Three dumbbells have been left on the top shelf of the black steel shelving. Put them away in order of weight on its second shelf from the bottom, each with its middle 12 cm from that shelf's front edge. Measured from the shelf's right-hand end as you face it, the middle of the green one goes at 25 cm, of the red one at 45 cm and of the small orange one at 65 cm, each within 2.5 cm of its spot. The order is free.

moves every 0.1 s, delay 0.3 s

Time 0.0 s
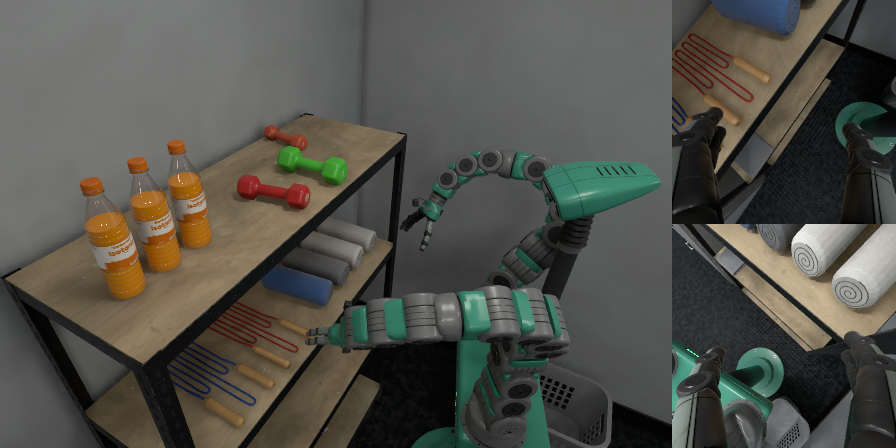C534 R567724561453586479472508596126t500425646i512574647m488574647e655649548 L498724442477581554597523506126t500575645i512426647m488426647e574652397

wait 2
Le500504493
Le500506489
R500499500t500502500i500498500m500498500 L500499500t500498500i500502500m500502500e501505491
R498492497502497502500t500508500i500492500m500492500 L501492501499497500500t500492500i500508500m500508500e505497501
R495483493504493504500t500512500i500488500m500488500 L503483503497495499500t500488500i500512500m500512500e510488512
R493475490505491506500t500511500i500489500m500489500 L504475504497493499500t500489500i500511500m500511500
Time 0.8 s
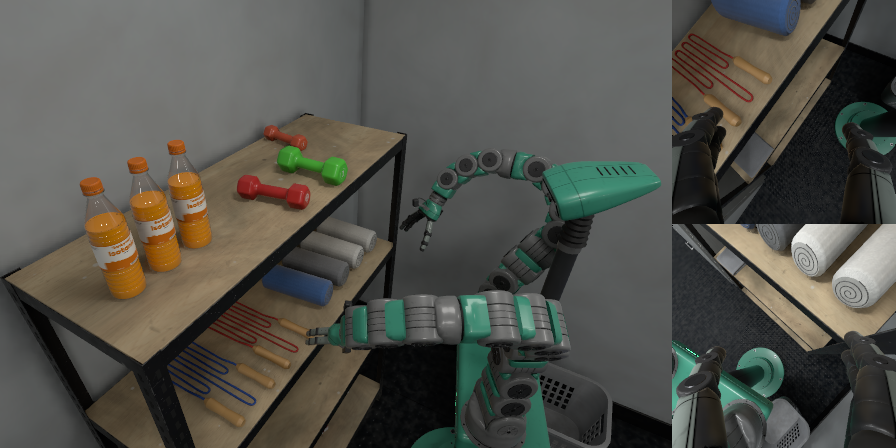C534 R567724562453586478472508596126t500425646i512574647m488574647e655649548 L498724442478581554597523506126t500575645i512426647m488426647e574653395

R492470488505489507500t500509499i500490499m500490499 L504471506497491500500t500491500i500510500m500510500
R492467486506487508500t500507500i500489500m500489500 L505467509498490501500t500493500i500504500m500504500
R492466485507485510500t500505500i500489500m500489500 L506463511499489502500i500504500m500504500
R492465485508485510500t500506500i500488500m500488500 L505461513500487504500t500499501i500505500m500505500
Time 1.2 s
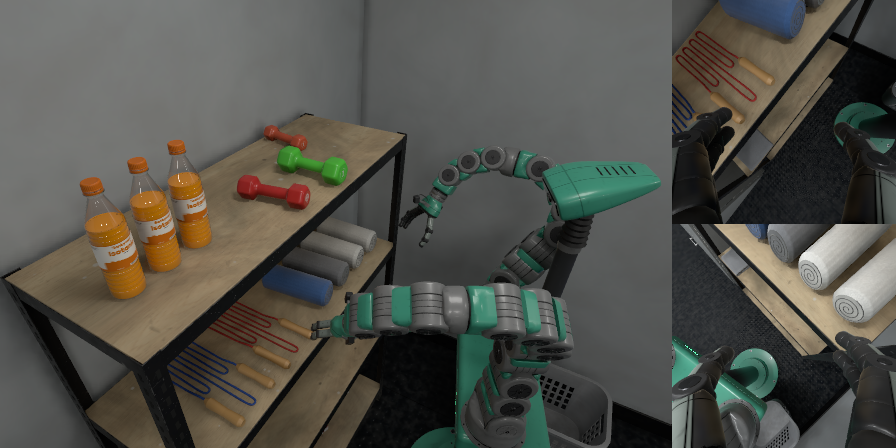C534 R565717559450584479463502593109t500436646i512562647m488562647e657648547 L499717443474583550597523512110t500564646i512437647m488437647e578650399

R492465484508485510500t500507500i500489500m500489500 L503461515502487505500t500504500i500501500m500501500
R492466484507485510500t500508500i500489500m500489500 L502461517504488506500t500500499i500501500m500501500
R492465485507485510500t500508500i500490500m500490500 L502461517505488507500t500490500i500508500m500508500
R491465486508486510500t500508500i500495500m500495500 L503461517506488507500t500498500i500499500m500499500
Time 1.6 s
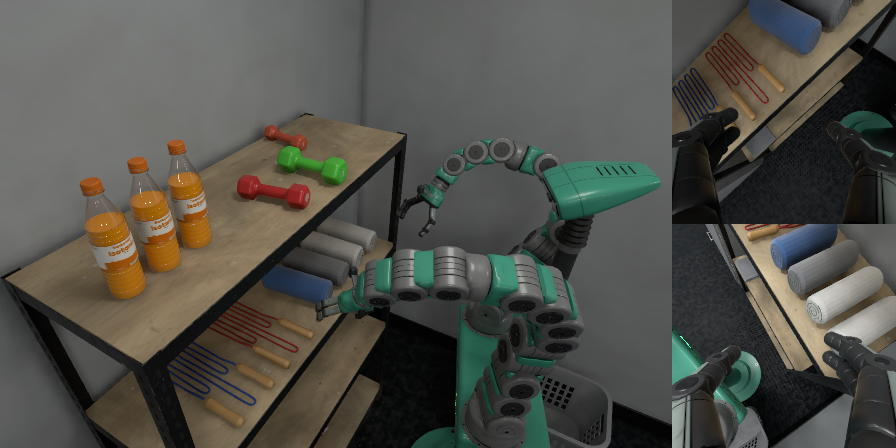C534 R561702553444580477445486582089t500444646i512550647m488550647e660646548 L500701448463583542592527529098t500558646i512443647m488443647e589641410

R491465485508486510500t500509500i500495500m500495500 L503460518506489507500i500498500m500498500
R491465485508485511500t500509500 L503460518507490507500
R492466485507485511500t500499500i500498500m500498500 L504462517507491506500t500502499
R492465485507485511500t500509499i500491499m500491499 L505463518507491505500
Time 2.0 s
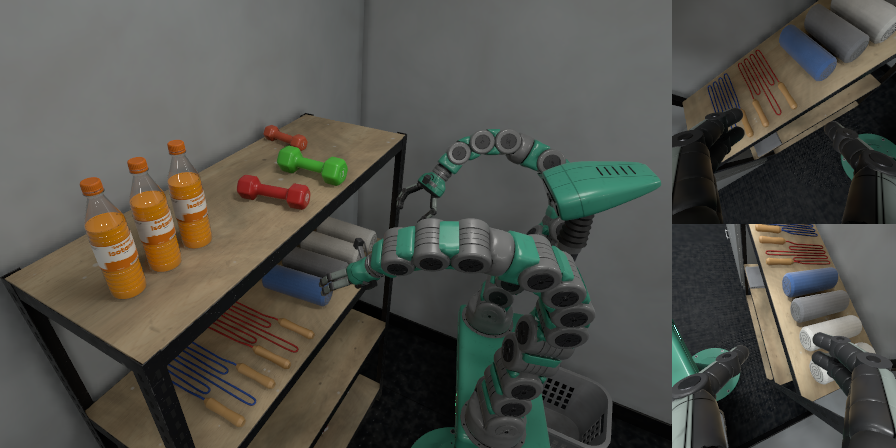C534 R558688547440575474433470568071t500452646i512539647m488539647e661644550 L501686454450577539584532545091t500555646i512447647m488447647e600637420

R492465486507486511500t500504500i500499500m500499500 L505464519508491505500
R492467486506486511500t500509499i500495499m500495499 L506463519509492506500
R492466486506485512500t500501500i500504500m500504500 L507462520510493506500
R492467486506486512500t500499500i500503500m500503500 L508464521510493506500
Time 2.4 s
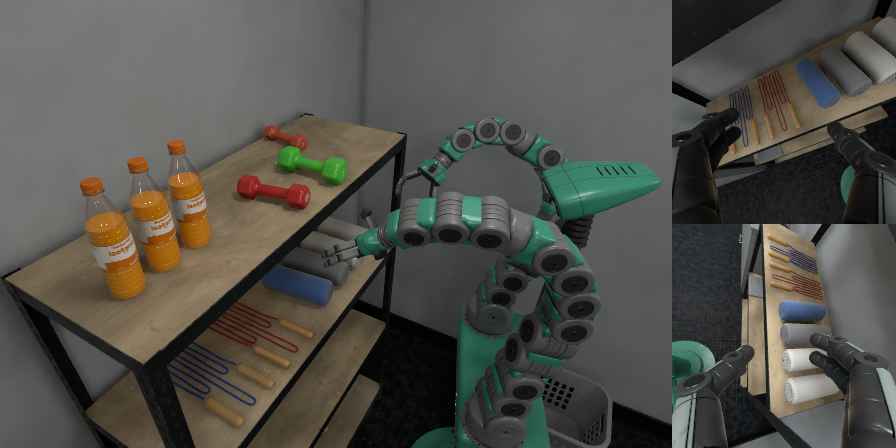C534 R554670539435569468426450544060t500458646i512535647m488535647e659641553 L503666463436567537571534562097t500558646i512443647m488443647e608634429

R492467486506486513500 L508466522511493506500
R492466487505486514500 L508469523512495506500
R492467487505487514500 L507471524513496506500
R492467487504488514500 L507474524513497505500
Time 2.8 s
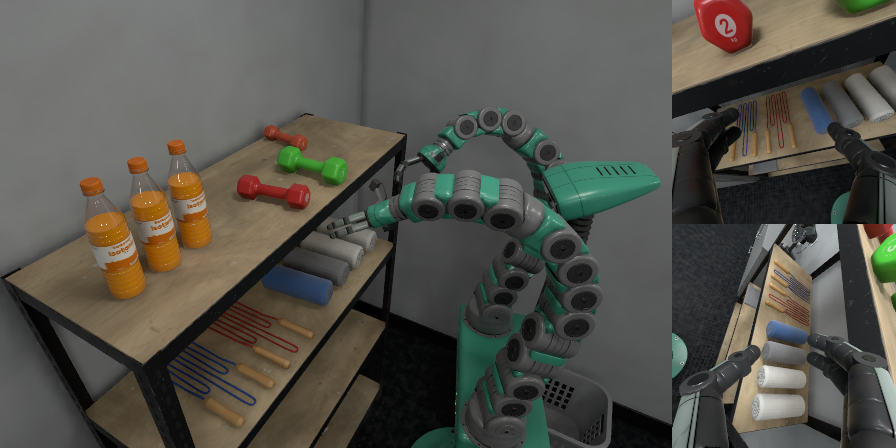C534 R550655533432562460428434522053t500464645i512534646m488534646e656638557 L505649472426556537560530575097t500558645i512443647m488443647e615633437

R492468488504488514500 L506480524512498504500
R492471488504489513500 L505485524511498503500e506502504
R493473489503491512500 L505487523510499502500e504501499
R494476491502492511500 L506491521509500502500e503501499
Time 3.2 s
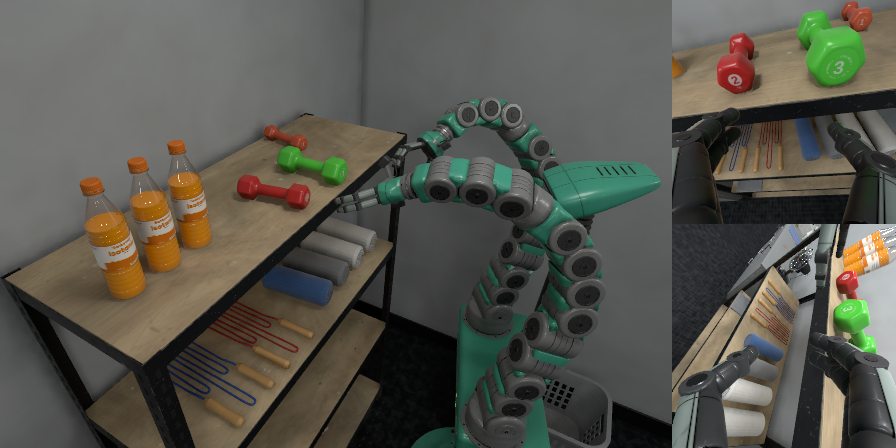C534 R547640527429552451440420503055t500463645i512536646m488536646e651637561 L509636483419543540552519583097t500558645i512443647m488443647e620634443

R494479492501493510500 L505493519509500501500e503502499
R495481493501494509500 L504494518508500501500e502501498
R497484494501495508500 L504497515506500501500e501501498
R499490496501497505500 L503499509e501501498
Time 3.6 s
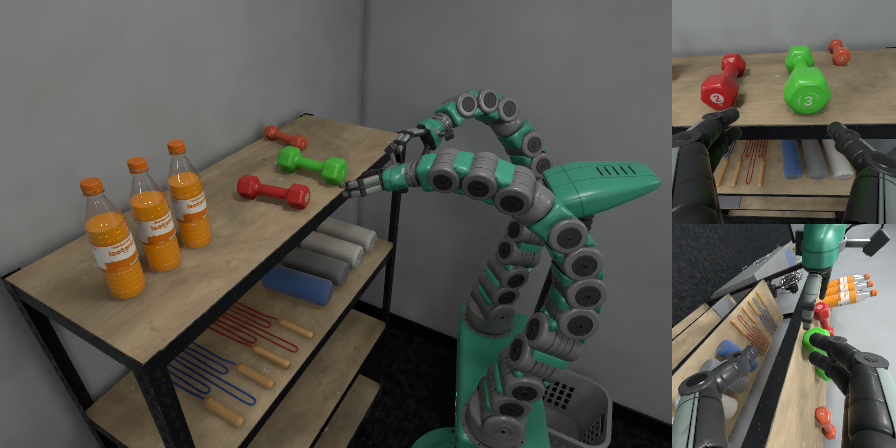C534 R545629522429543444453412491055t500463645i512536646m488536646e645636564 L511630492417535544550509586097t500558645i512443647m488443647e622634444

R499497499500499502500 L501499503502500500500e500500499
hold
R500501500
L498501500t500497500i500501500m500501500
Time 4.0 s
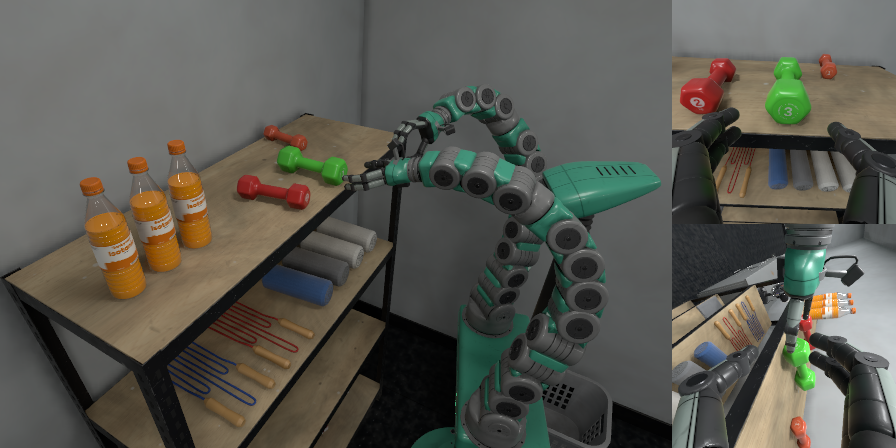C534 R543621519430536439465408485055t500463645i512536646m488536646e641635565 L513628499417530547550501587097t500558645i512443647m488443647e623635444

L491504506t500496500
L483508514t500490501i500506501m500506501
L478509517t500499500i500503500m500503500
L478509516t500495500i500505500m500505500
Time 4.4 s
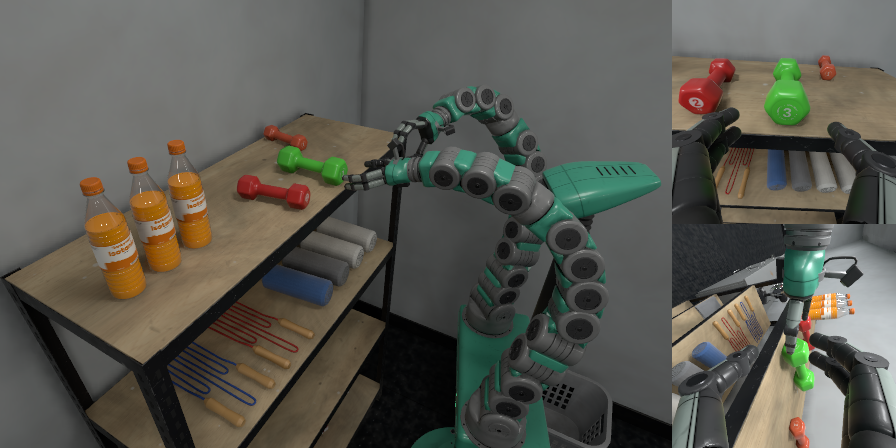C534 R543621519429536439466407485055t500463645i512536646m488536646e641635565 L512628500417529547550500587097t500557645i512443647m488443647e622635443

L480509513t500504499i500499499m500499499
L482507511t500498500i500502500m500502500
L485505509t500503500i500498500m500498500
L488503507t500502500i500499500m500499500
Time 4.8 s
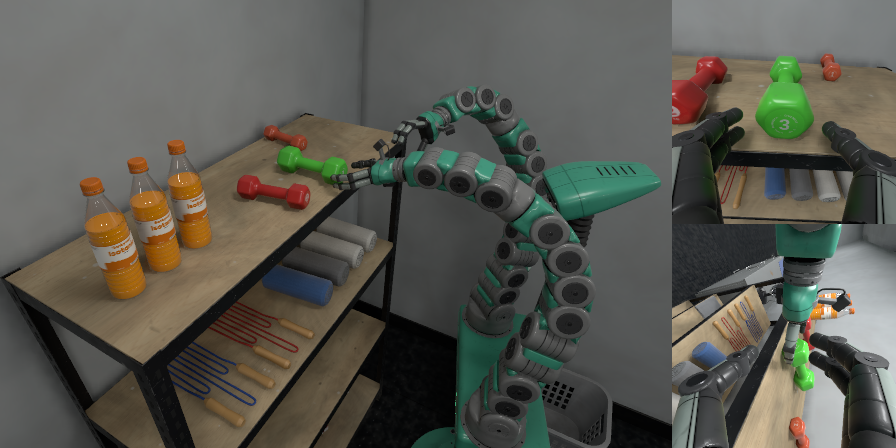C534 R543621519429536439466407486055t500463645i512536646m488536646e641635565 L505631505417530547549500587087t500552646i512447647m488447647e614635449

L494501504
L498500501
Lt500497500i500501500m500501500
Lt500494500i500504500m500504500
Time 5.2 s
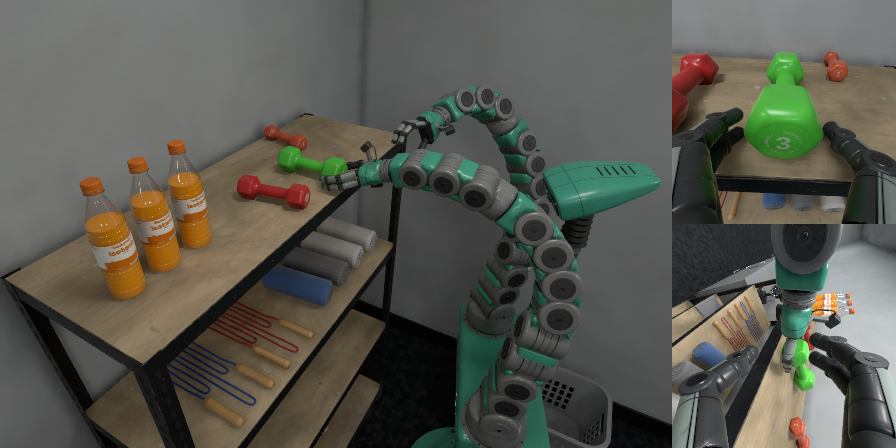C534 R543621519429536439466407486055t500463645i512536646m488536646e641635565 L497634510417530547549500587089t500553645i512447647m488447647e608636452

hold
Li500504500m500504500
Li500504500m500504500
Li500504500m500504500
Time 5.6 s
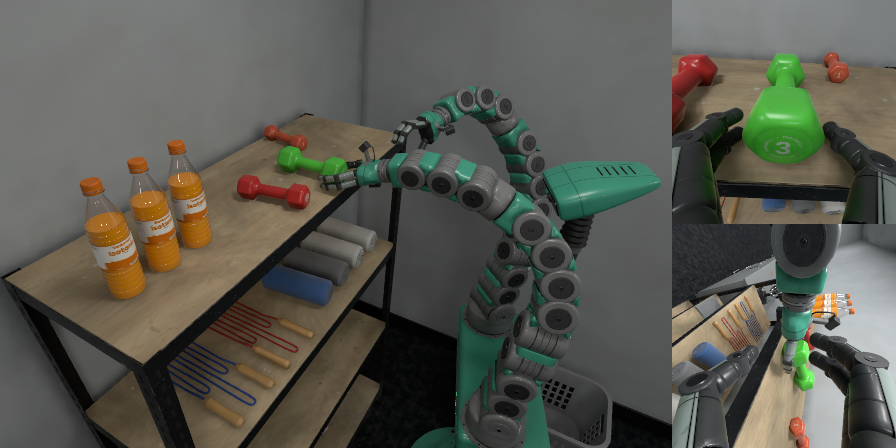C534 R543621519429536439466407486055t500463645i512536646m488536646e641635565 L496634511417529547550500587085t500551645i512449647m488449647e608636452

Lt500499500i500504500m500504500
Lt500497500i500504500m500504500
Li500505500m500505500
Lt500497500m500505500
Lt500497500i500499500m500505500
Lt500497500i500499500m500505500
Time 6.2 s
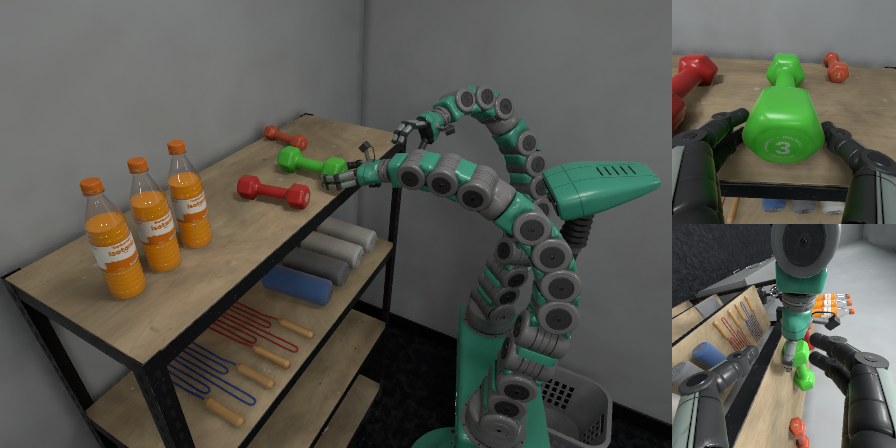C534 R543621519429536439466407486055t500463645i512536646m488536646e641635565 L496634511417529547550500587075t500547645i512455647m488455647e608636452

Lt500495500m500505500
Lt500495500m500505500
Lt500499500m500505500
Lt500501500m500505500
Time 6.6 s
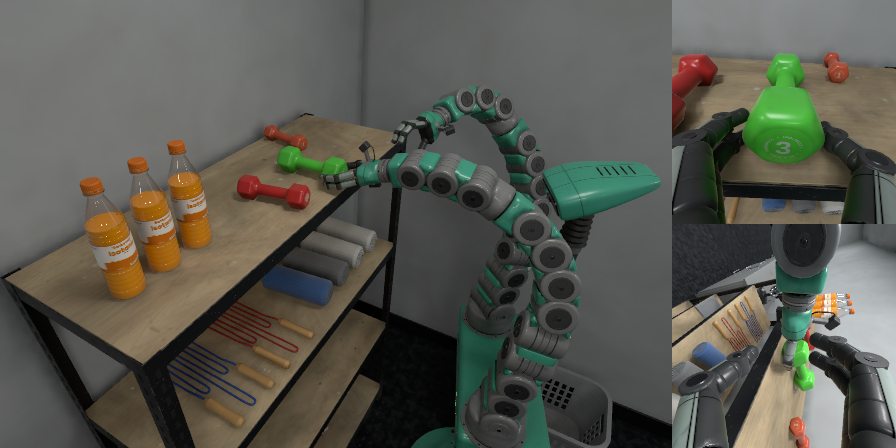C534 R543621519429536439466407486055t500463645i512536646m488536646e641635565 L496634511417529547550500587069t500544645i512454647m488461647e608636452

Lt500499500m500501500
Lt500488499i500508500m500507499
Lt500475495i500518498m500516496
Lt500467491i500525496m500524494
L502497499499500499500
L504494497498500497500t500468491i500526496m500525494
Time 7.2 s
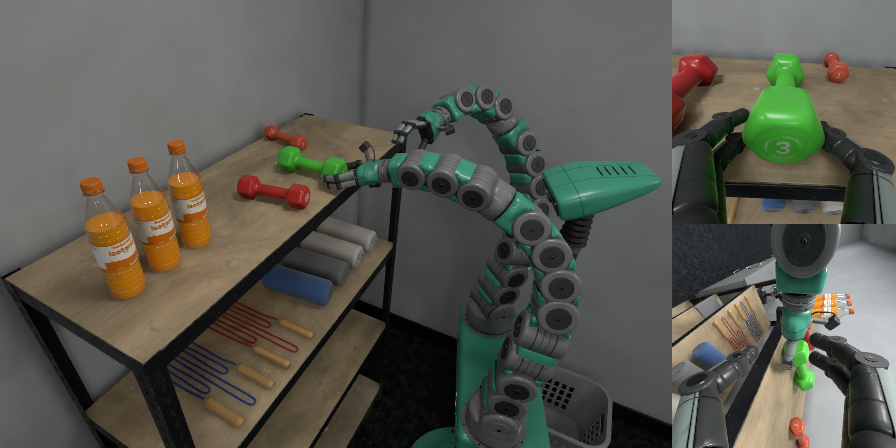C534 R543621519429536439466407486055t500463645i512536646m488536646e641635565 L496634511417529547550500587064t500541645i512455647m488465647e608636452

L508491495498501496500
L513488493498501496500t500468491
L518489488499501497500m500525493
L523488483500502498500
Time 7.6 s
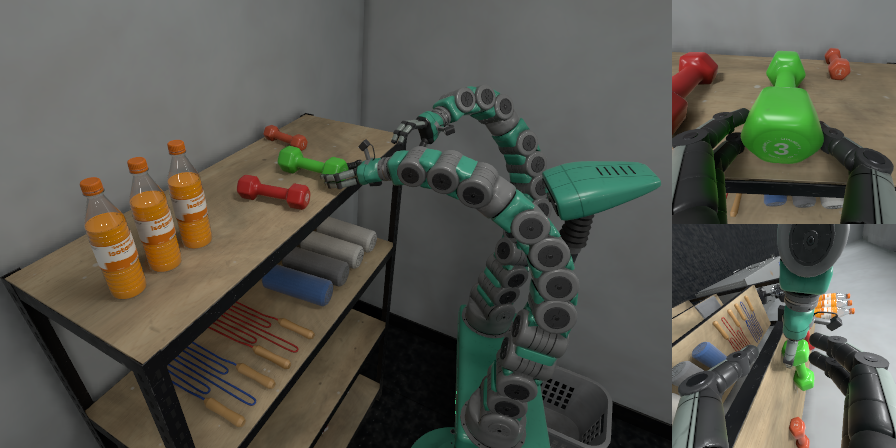C534 R543621519429536439466407486055t500463645i512536646m488536646e641635565 L497634510418532546549501587061t500539645i512456647m488466647e607635453

L526489478500504499500
L526491475499505499500e516495468
L524493474499505498500
R500500499 L522494475499506498500
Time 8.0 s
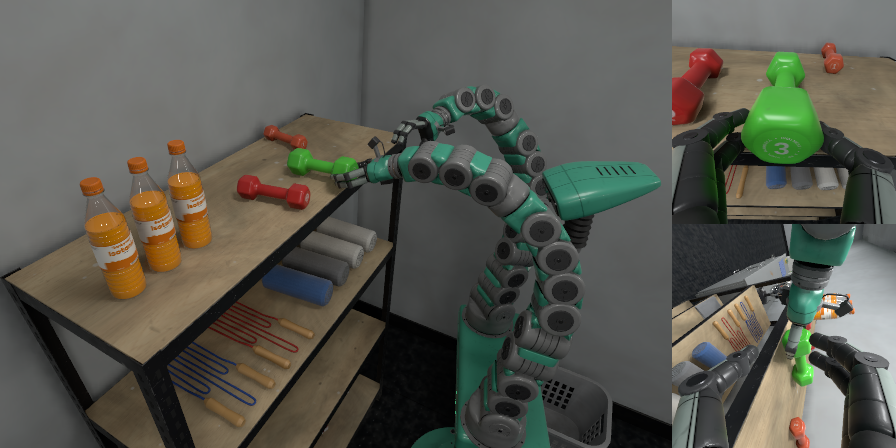C534 R543621519429536439466407486055t500463645i512536646m488536646e641635565 L505631504421538548552500585061t500539645i512456647m488466647e610633448

R494500495 L519494475499506498500
R488501489 L517494476499505498500
R481503484 L515495478499505499500
R476504480 L514494480500505499500
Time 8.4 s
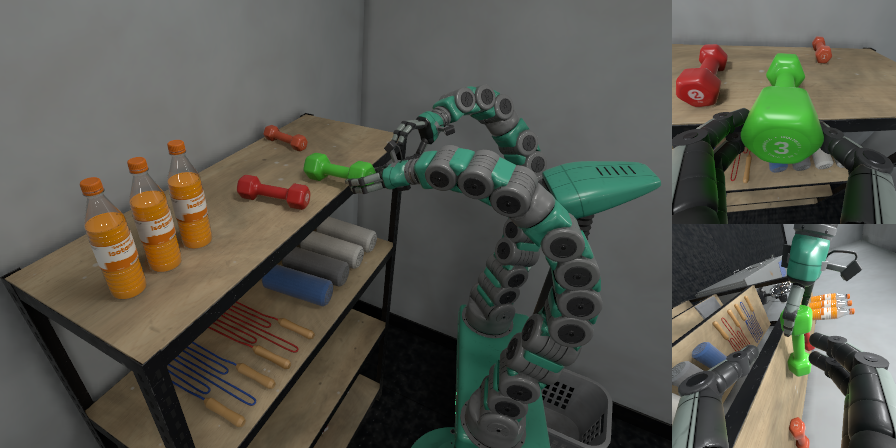C534 R542621519429536439466407486055t500463645i512536646m488536646e641635565 L515629493426540554560501580061t500539645i512456647m488466647e617632434

R474505477 L512493481500504499500
R474505477 L510494482499504499500
R477503481 L508496485499504498500
R481502483 L506495488500503499500
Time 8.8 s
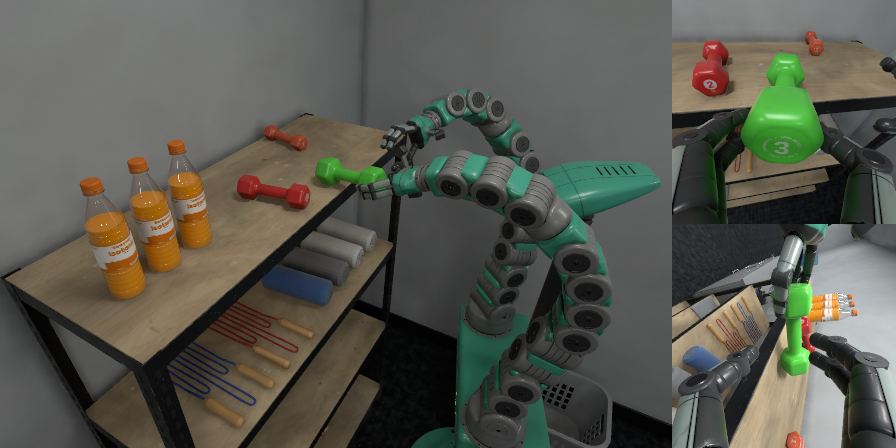C534 R533622511430536439465407485055t500463645i512536646m488536646e635634561 L521628484431542559566500575061t500539645i512456647m488466647e619631423

R484503485 L504495492
R487503489
R493502494
R498500498
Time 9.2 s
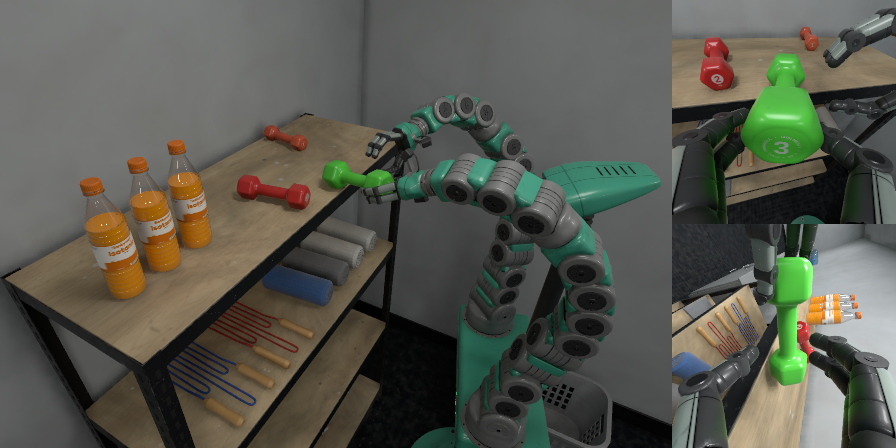C534 R524623502430536439465407485055t500463645i512536646m488536646e626633555 L524628479435544562570501572061t500539645i512456647m488466647e619631417

R500499500
hold
R499500499
R492503493501501499500
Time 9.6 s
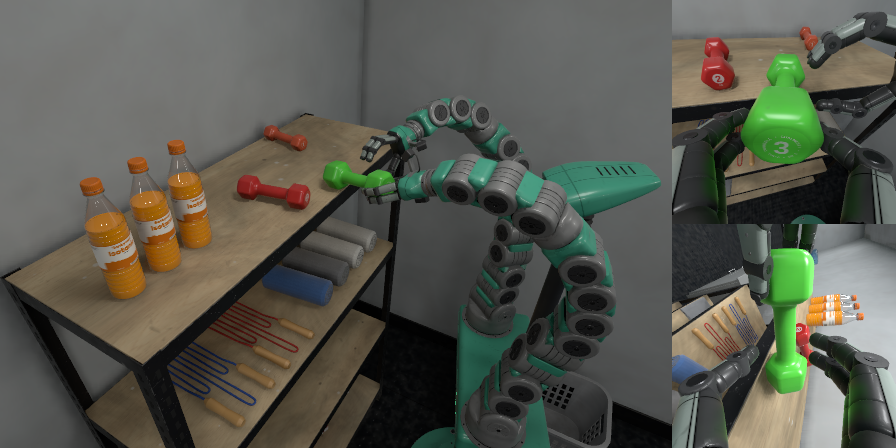C534 R521624500430536439466407485055t500463645i512536646m488536646e623633553 L524628478435544562570501572061t500539645i512456647m488466647e619632416

R485506486502501498500t500502500i500498500m500498500
R482508483502501497500t500505500i500495500m500495500
R483509484502500497500
R485508487t500505500i500495500m500495500
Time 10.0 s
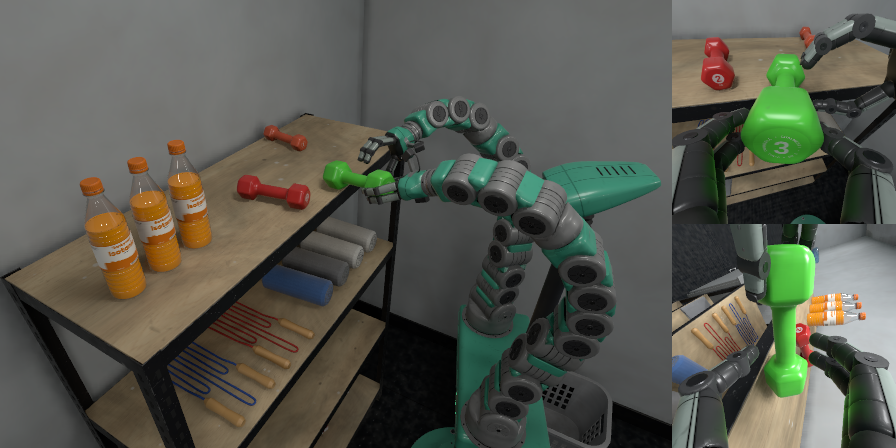C534 R519624499429537439465408485055t500463645i512536646m488536646e621633551 L524628478435544562570501572061t500539645i512456647m488466647e619632416

R489506490501500499500t500506499i500496499m500496499
R494503494t500502500i500499500m500499500
Rt500505499i500496500m500496500
Rt500499501i500500501m500500501
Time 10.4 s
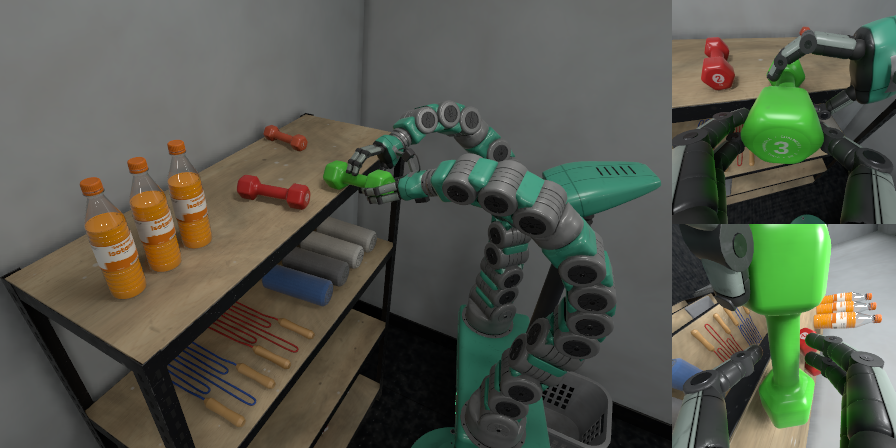C534 R511629491431542441461410482045t500468646i512531647m488531647e613633545 L524628478435544562570501572061t500539645i512456647m488466647e619632416

Rt500504500i500496500m500496500
Rt500504500i500495500m500495500
Rt500505500
Rt500505500i500495500m500495500
Rt500504500i500495500m500495500
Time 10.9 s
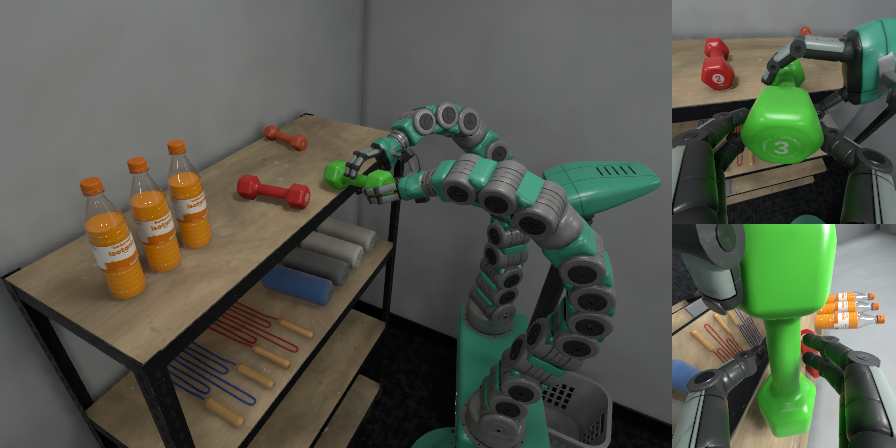C534 R510629490431542441461410482038t500472645i512528647m488528647e611633544 L524628478435544562570501572061t500539645i512456647m488466647e619632416

Rt500505500i500495500m500495500
Rt500505500i500495500m500495500
Rt500502500i500495500m500499500
R500499500t500499500i500495500m500501500
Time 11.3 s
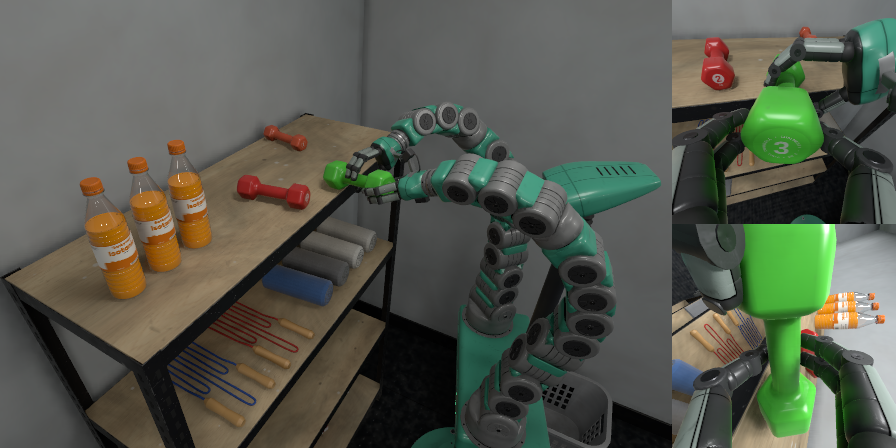C534 R510629490431542441461410482027t500478645i512521647m488522647e611633544 L524628478435544562570501572061t500539645i512456647m488466647e619632416

R500496500t500510496i500493497m500492497
R500494500t500522491i500486494m500483494
R501493500t500533484i500480491m500477491
R501492500t500533483i500483492m500481492
Ri500485493m500483493
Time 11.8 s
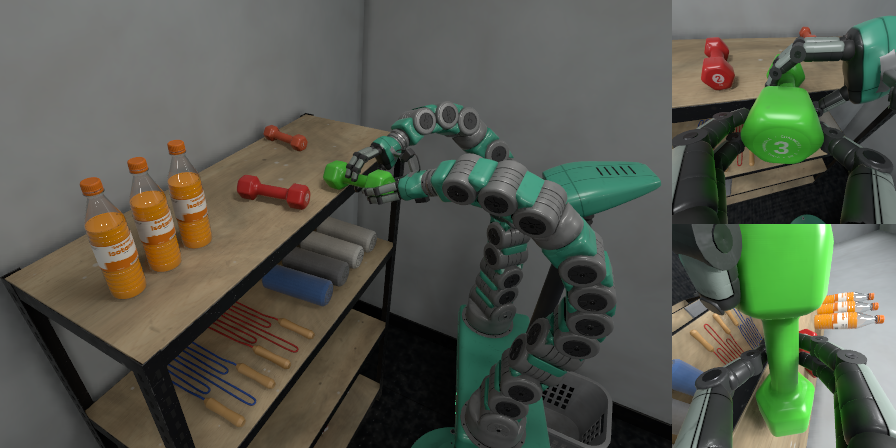C534 R510628491431542441461410482024t500478646i512517647m488520647e611633543 L524627478435544562570501572061t500539645i512456647m488466647e619632416

Rt500532484i500483492m500482492
hold
hold
R502493502
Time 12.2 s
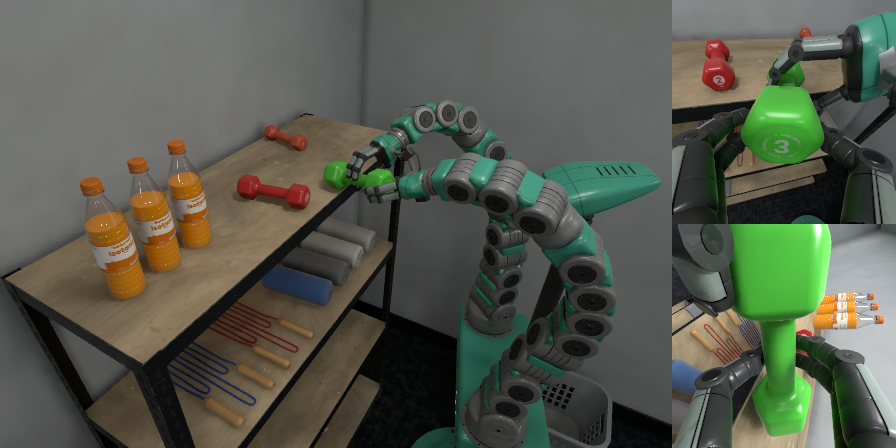C534 R510627490431542441460410482020t500477646i512514645m488515645e610632543 L524627478435544562570501572061t500539645i512456647m488466647e619631416

R502492502 L499503501t500475495i500520498m500519496
R502491502 Lt500491499i500507500m500506499
R502490501 Lt500501500i500499500m500499500
Lt500501500i500499500m500499500
Lt500501500i500498500m500498500
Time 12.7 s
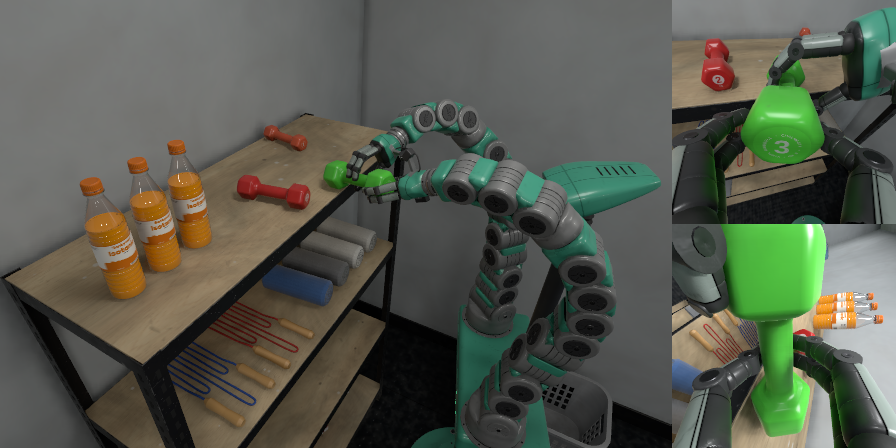C534 R510627490431543441460410482020t500475646i512511645m488513645e610632543 L524627479435544562570501572061t500539645i512456647m488466647e619632416

Lt500502500i500497500m500497500
L501500499t500505500i500494500m500492500
L506500494t500512500i500489500m500484500
L513500487t500518500i500486500m500481500
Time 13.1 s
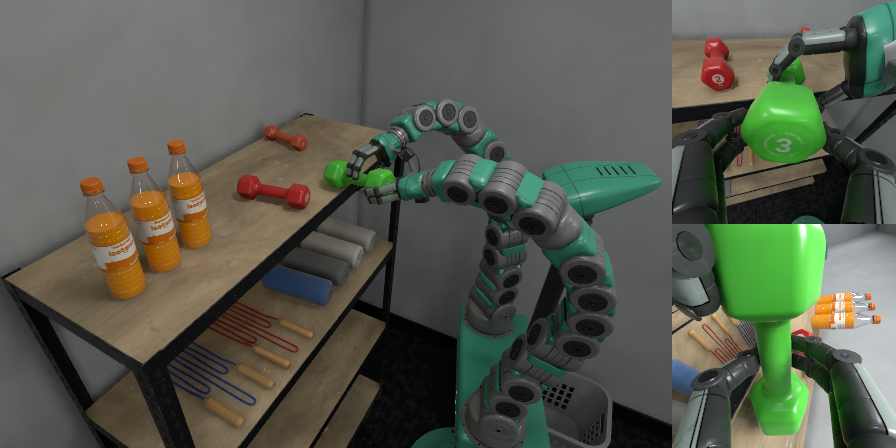C534 R510626490431542441461410482020t500473647i512510644m488511644e610632542 L524628479435544562570501572065t500542645i512455647m488465647e619632416

L518500481t500514500i500490500
L519501477500499500500t500506500i500496499
L516502471501496500500i500501499
L511503466501494501500t500498501i500503500
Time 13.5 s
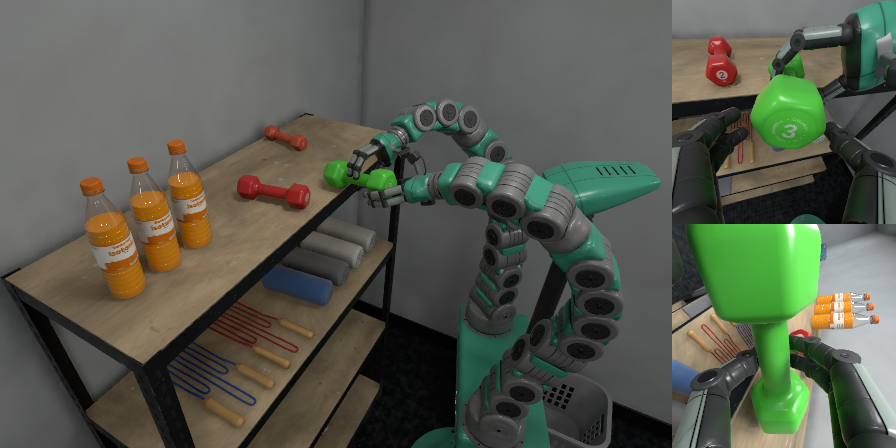C534 R510626490431541441461410482021t500472647i512509643m488510644e610632543 L528628475435543562569500572093t500556645i512443647m488449647e622632414

L505503466501493501500t500499500
L502502468501492501500
L501502472501492502500i500501500
L500503475500493502500
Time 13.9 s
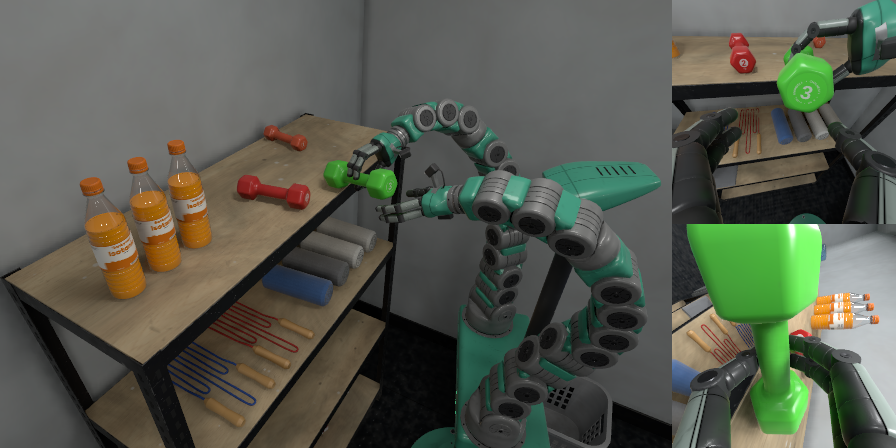C534 R510626490431541441461409482021t500472647i512509643m488510643e610632543 L534629461430541559565500576098t500558646i512442647m488444647e632635407

L500503479500494501500
L500502482501495501500
L500501490
L500500497
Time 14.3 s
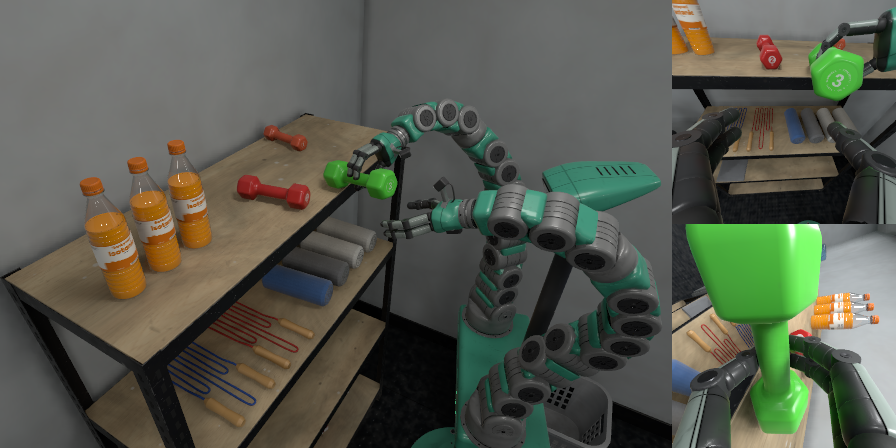C534 R510626490431541441461409482021t500472647i512509643m488510643e610632543 L534630449423538552556500583097t500558645i512444647m488444647e638638403

hold
hold
R504492500501500500500
R506490499
R509489497502500500500
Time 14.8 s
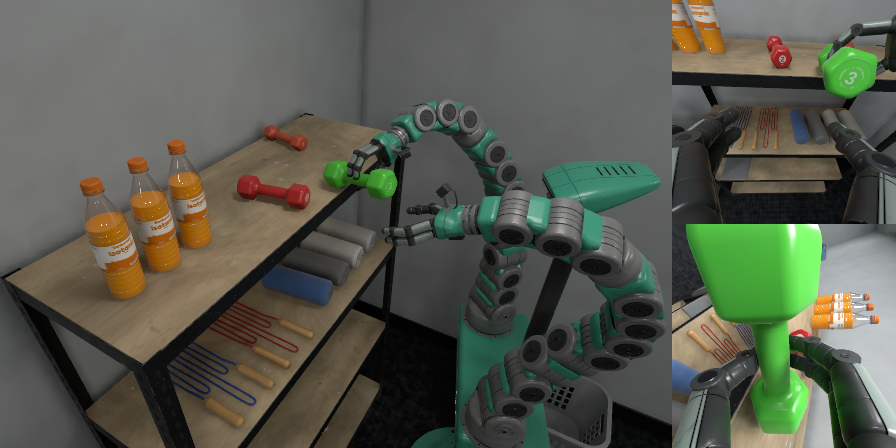C534 R510626490431541441461409482021t500472647i512509643m488510643e610632543 L534630445422537550554500584097t500558645i512444647m488444647e640639402

R511483497502500500500
R514482497502500500500
R515485498503500501500
R518493499503500500500
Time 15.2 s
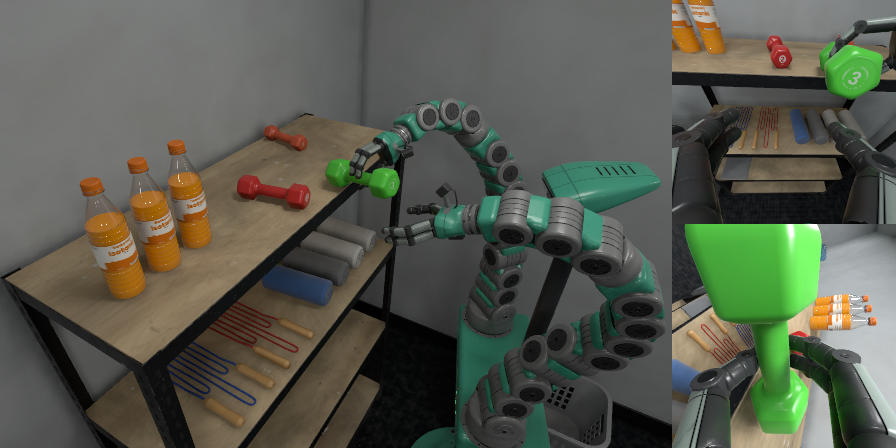C534 R512625489430541441462409481021t500472647i512508643m488510643e611632542 L534630445422537550553500585097t500558645i512444647m488444647e640639403

R522497501503499499500
R525499503503499498500
R527500504503499498500
R528505504503499497500
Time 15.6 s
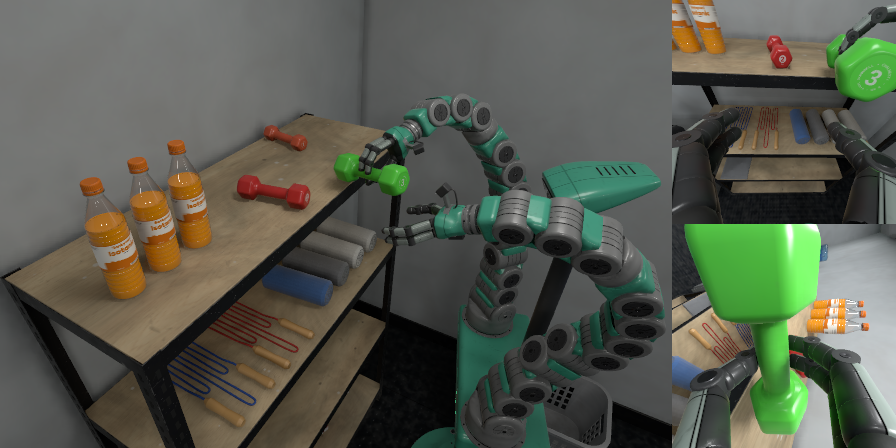C534 R518621488430542443464409478021t500471647i512508643m488510643e616630540 L534630445422537550553500585097t500558645i512444647m488444647e640639403

R530507504504499497500
R532506504505499498500
R531508503505499497500
R530509502504499497500
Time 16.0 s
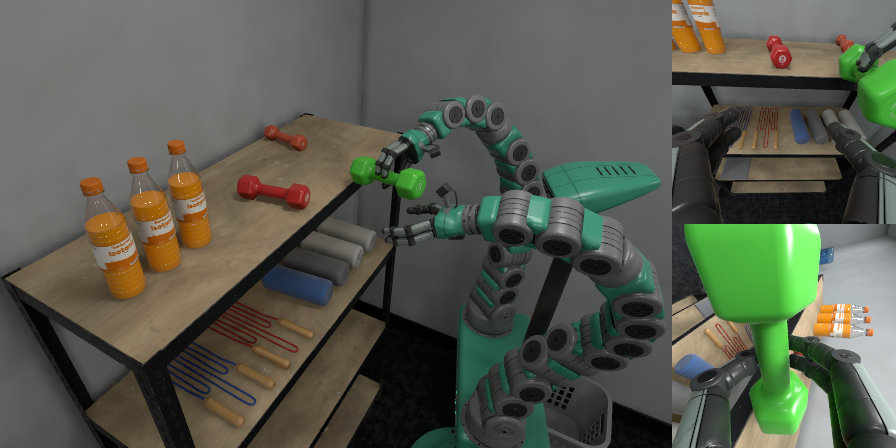C534 R527624489431545443463411475021t500471647i512508643m488510643e627630542 L534630445422537550554500584097t500558645i512444647m488444647e640639402

R530510501504499497500
R527514500505499496500
R527514499505499496500
R525516497505499496500
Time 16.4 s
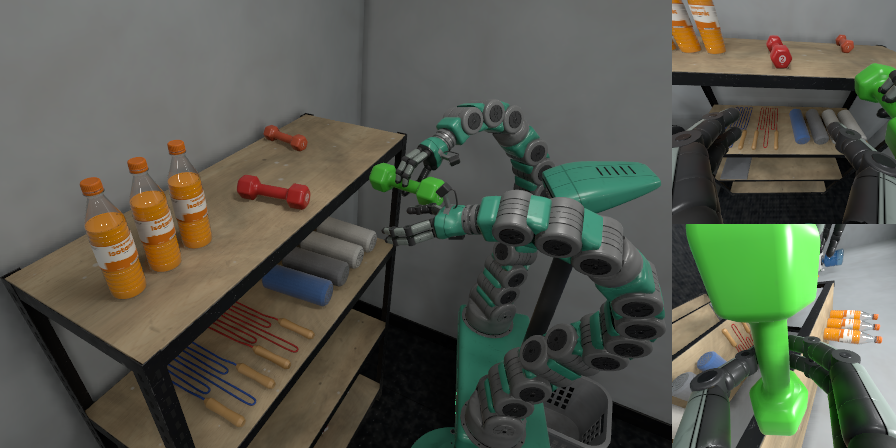C534 R542631489432549445462413470021t500471647i512508643m488510643e640631544 L534630445422537550554500584097t500558645i512444647m488444647e640639402

R522518496505499496500
R521519495505499496500
R518522494505499496500
R515523494505500496500
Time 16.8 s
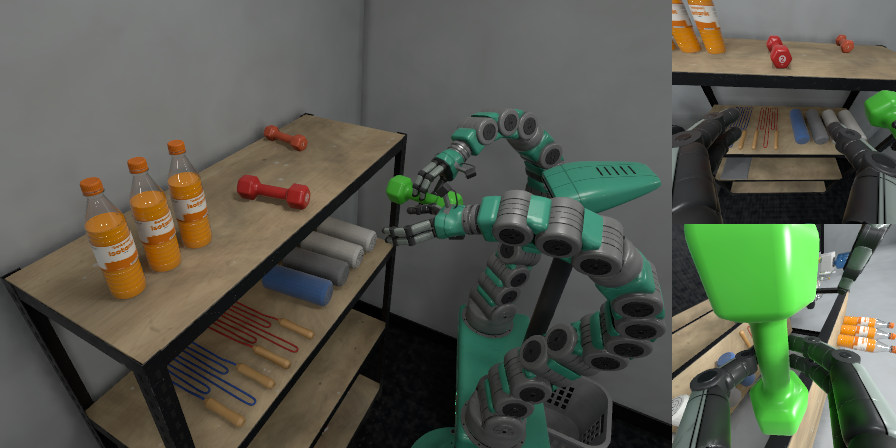C534 R553641488435554448459416464021t500471647i512508643m488510643e651633544 L534630445422537550554500584097t500558645i512444647m488444647e640639402

R512524493505500496500
R509523492504500497500
R506523492504501497500
R504525493504501496500
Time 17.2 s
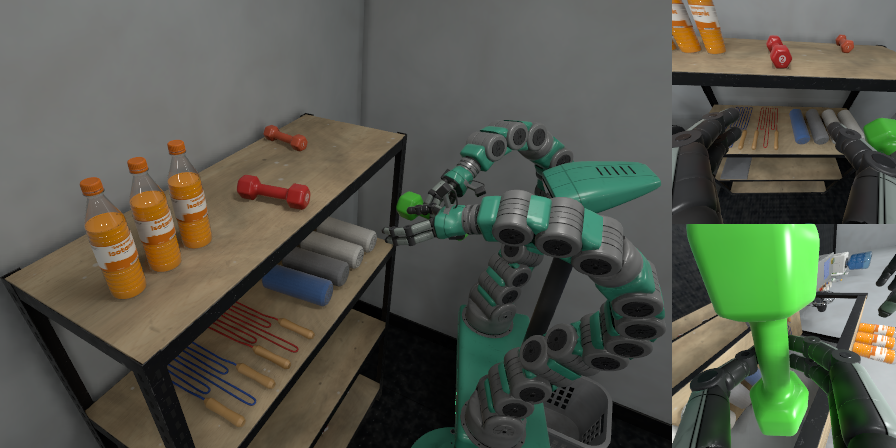C534 R560653485437560451456420459021t500471647i512508643m488510643e659636541 L534630445422537550553500584097t500558645i512444647m488444647e640639403

R501525493503501496500
R498525493503501496500
R497524492503501496500
R496524493503502497500
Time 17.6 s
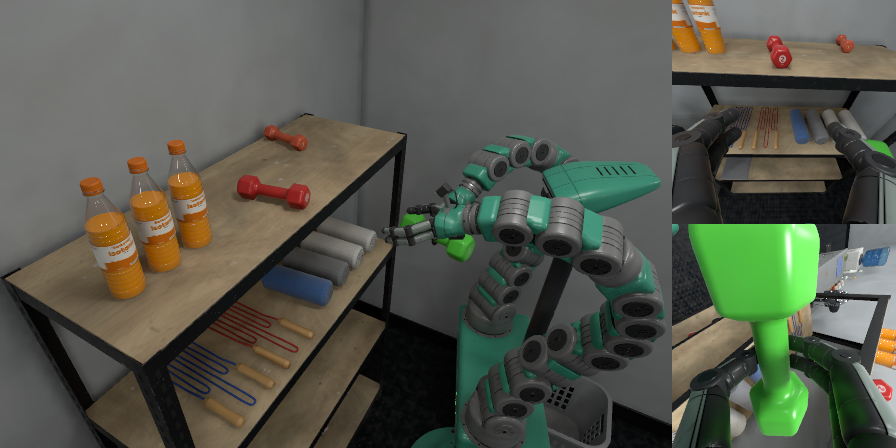C534 R562665482438563454454423456021t500471647i512508643m488510643e662639537 L534630445422537550553500585097t500558645i512444647m488444647e640639403

R494524494502502497500
R492523494502502497500
R492523494502502497500
R491523494502502497500
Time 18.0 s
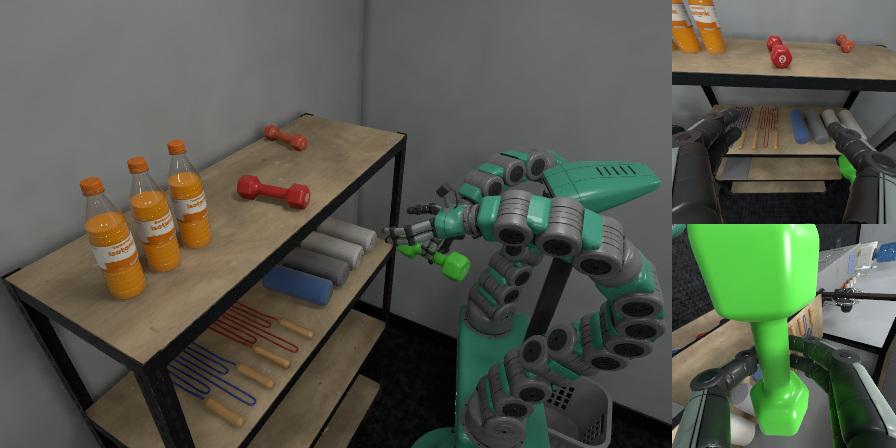C534 R560681478439567458450426455021t500471647i512508643m488510644e661642532 L534630445422537550553500585097t500558645i512444647m488444647e640639403

R490523494502502497500
R489522495502503498500
R489523495502503498500
R490523496502503497500
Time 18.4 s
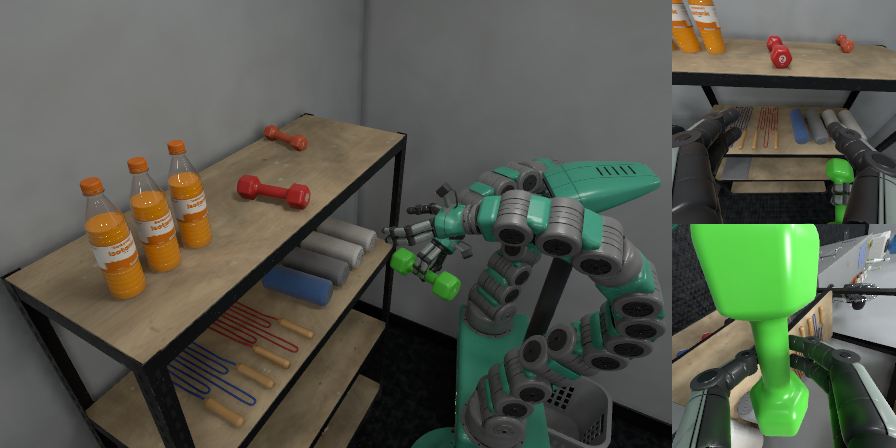C534 R556693475440570461447428455021t500471647i512508644m488510644e656645527 L534630445422537550553500585097t500558645i512444647m488444647e640639403

R490521496501503498500
R490520496501503498500
R490520496502503498500
R490519497502503498500
